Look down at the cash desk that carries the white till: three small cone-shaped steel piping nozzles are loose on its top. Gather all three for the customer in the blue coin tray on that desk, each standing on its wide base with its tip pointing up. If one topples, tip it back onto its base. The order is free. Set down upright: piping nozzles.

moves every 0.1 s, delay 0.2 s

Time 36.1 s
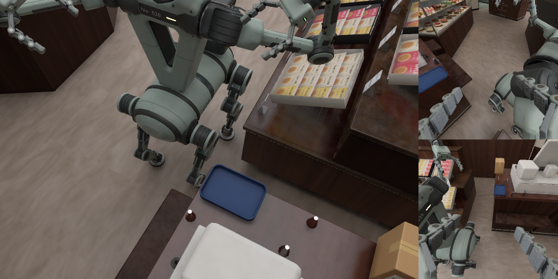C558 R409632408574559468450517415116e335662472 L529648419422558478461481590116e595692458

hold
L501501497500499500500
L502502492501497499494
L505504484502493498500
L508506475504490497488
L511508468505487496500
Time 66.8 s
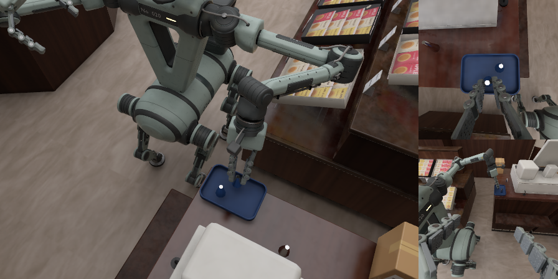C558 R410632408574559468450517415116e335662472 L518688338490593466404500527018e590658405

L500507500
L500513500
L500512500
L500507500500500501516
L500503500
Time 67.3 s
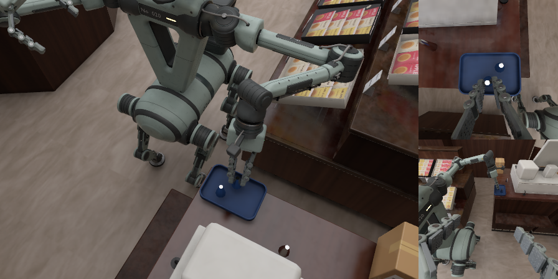C558 R409632408574559468450517415116e335662472 L518691338490594466404500527018e590658406

hold
hold
hold
hold
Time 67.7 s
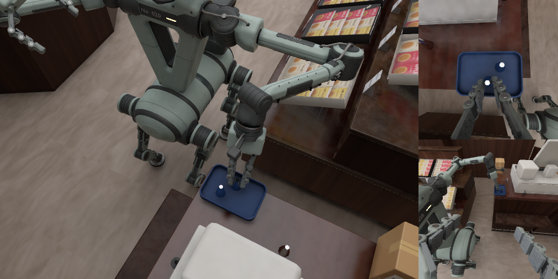C558 R409632408574559468450517415116e335662472 L518693338490593466404499527022e591657407

hold
hold
L500494502
L502487504
L505476504
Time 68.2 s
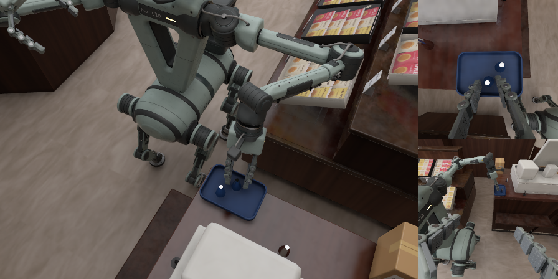C558 R409632408574559468450517415116e335662472 L518693338490593466404499527034e591657407

L509469501500498500505
L516476485500492500500
L522488468500487499500
L525496459499485499500
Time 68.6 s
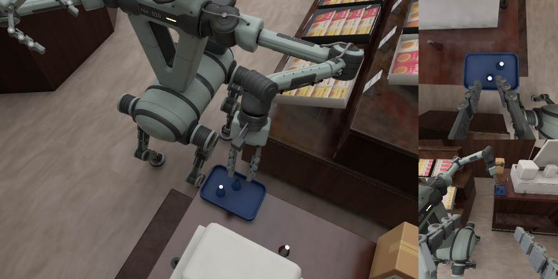C558 R409632408574559468450517415116e335662472 L520683339490593465403499526034e591657407

L526498456499484500512e489504483
L526499455498484500500
L526500455498485499500
L524504457498485499500
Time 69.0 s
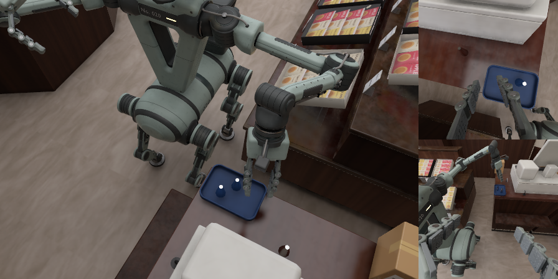C558 R410632408574559468450517415116e335662472 L531679323497593464400499505045e586660399

L521506461498486499500
L515511472498492499500
L508515483
L504511492499499499500
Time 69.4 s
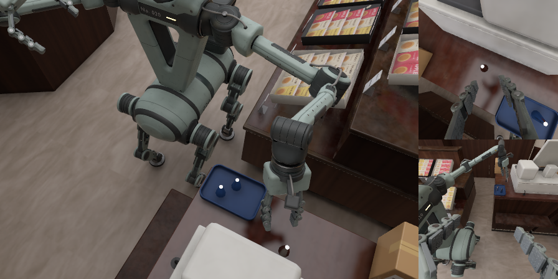C558 R409632408574559468450517415116e335662472 L541680304505593464402499483051e579663390

hold
hold
L500500500
L500501499
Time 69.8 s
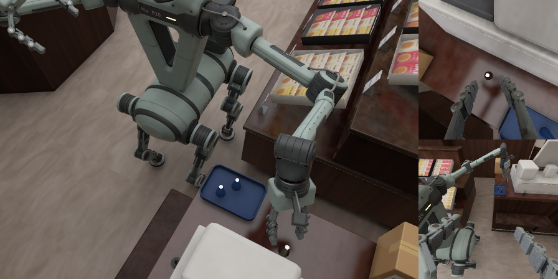C558 R409632408574559468450517415116e335662472 L543684299507593463402500480051e578664389

L500507497
L501513495
L502517493
L502517493
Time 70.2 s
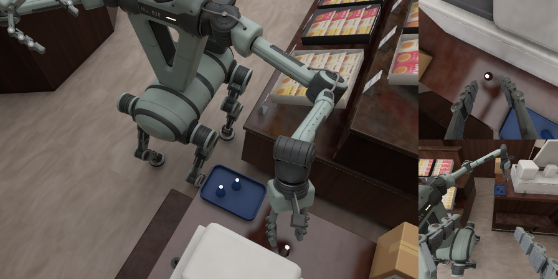C558 R409632408574559468450517415116e335662472 L543687299507593463402500480051e578664389

L501514495
L500510496
L500505498
hold
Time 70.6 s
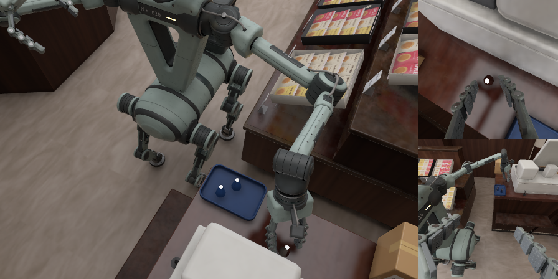C558 R409632408574559468450517415116e335662472 L544693296507593463402500480051e578665389

hold
hold
L500500500500500500461
hold
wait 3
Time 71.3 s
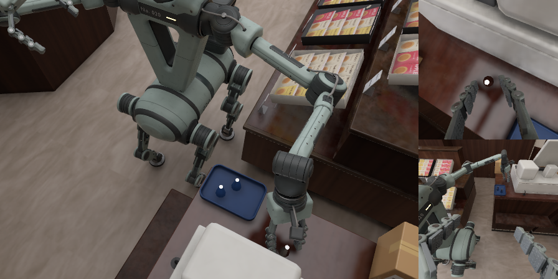C558 R409632408574559468450517415116e335662472 L544694295507593463402500480051e578666389

hold
hold
hold
hold
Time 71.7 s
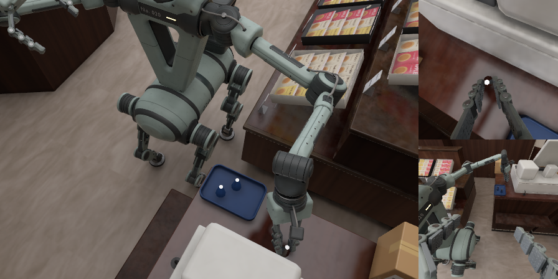C558 R409632408574559468450517415116e335662472 L544694295507593463402500480020e578666389

hold
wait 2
L500494500
L499487501
L495479507500502500500
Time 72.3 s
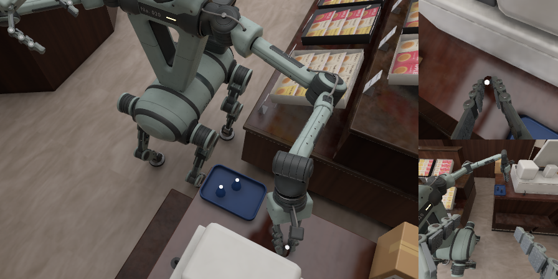C558 R409632408574559468450517415116e335662472 L544694296507593463402500480019e578666389

L489474514500505500500
L479481526500509500500
L471492536500512500500
L469499539501514500500
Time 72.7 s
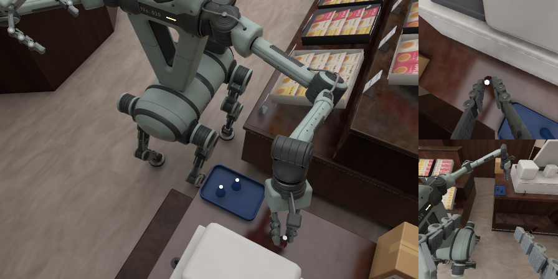C558 R409632408574559468450517415116e335662472 L540684300505592462401500486019e578664388

L469500539501514501500
L470502537501514501500
L474505533501513501500
L483511522501508501500
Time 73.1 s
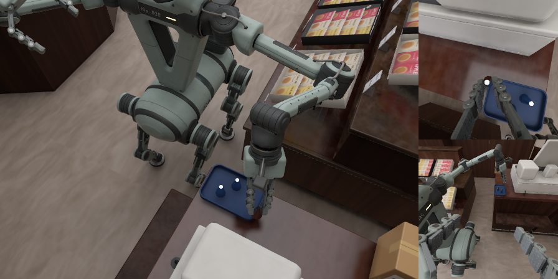C558 R409632408574559468450517415116e335662472 L527683318498592461400500506019e583662395

L491514512
L496510505
L499503501501500500500
hold
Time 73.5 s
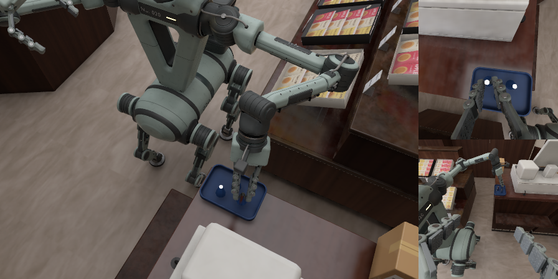C558 R410632408574559468450517415116e335662472 L520688326493592462401500516019e587660400

hold
L500507500
L500513500
L500512500
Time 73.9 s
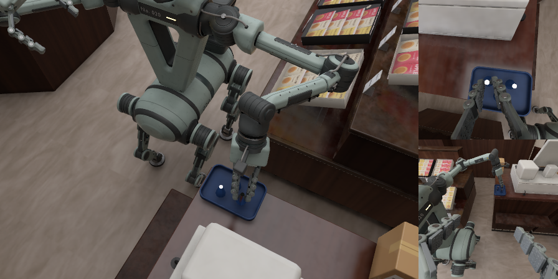C558 R409632408574559468450517415116e335662472 L520688326493592462401499516019e587660400

L500508500500500500516
hold
hold
hold
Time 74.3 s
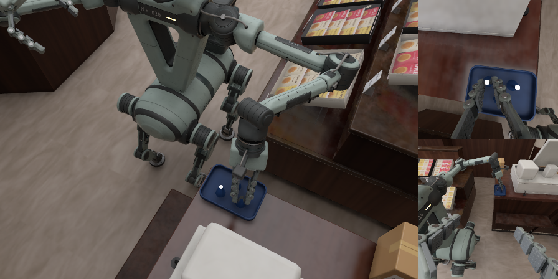C558 R409632408574559468450517415116e335662472 L520693326494592463401500516019e587660401

hold
hold
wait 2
L500496502
L500490504
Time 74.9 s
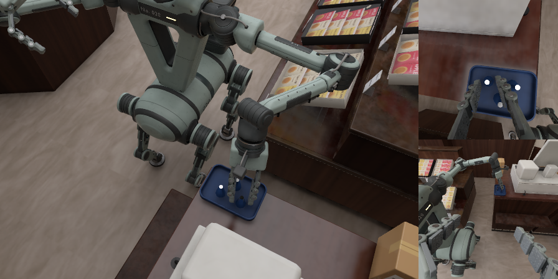C558 R409632408574559468450517415116e335662472 L520693326494592462401500516035e587660401

L501481508
L502472511499500500513
L502464512496500501500
L502460512493500501529
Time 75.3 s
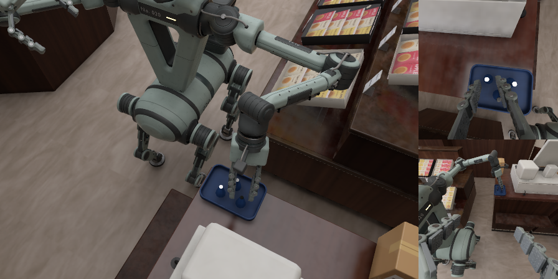C558 R409632408574559468450517415116e335662472 L520688328493592462401499516035e588659401

L502463510492500501500
L501468507491500501534
L501478504493500501500
L501487503496500501500
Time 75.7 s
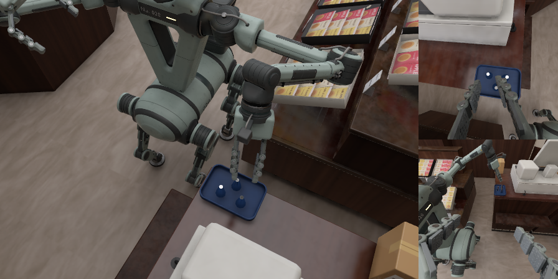C558 R409632408574559468450517415116e335662472 L521672333492588454401500516039e589657403

L500494501
L500498500
hold
hold
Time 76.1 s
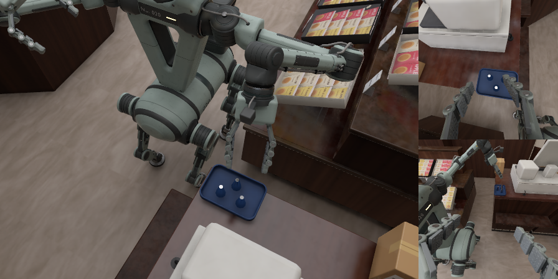C558 R410632408574559468450517415116e335662472 L521665335491584447401500516069e590656405

hold
hold
hold
hold
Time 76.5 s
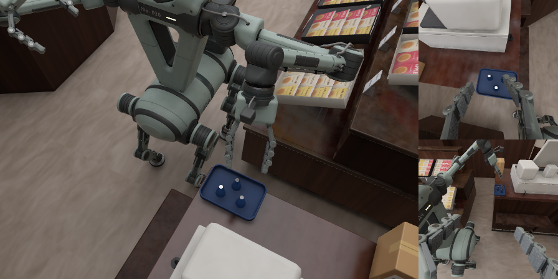C558 R409632408574559468450517415116e335662472 L521665335491585447401499516069e590657405

hold
hold
hold
hold
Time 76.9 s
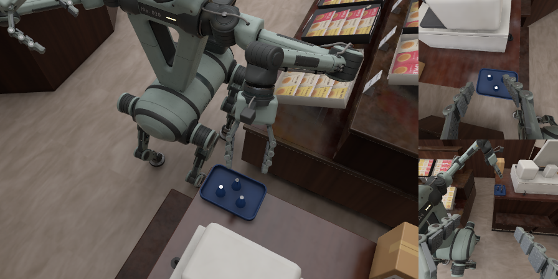C558 R409632408574559468450517415116e335662472 L522665335491585447401499516069e590657405

done
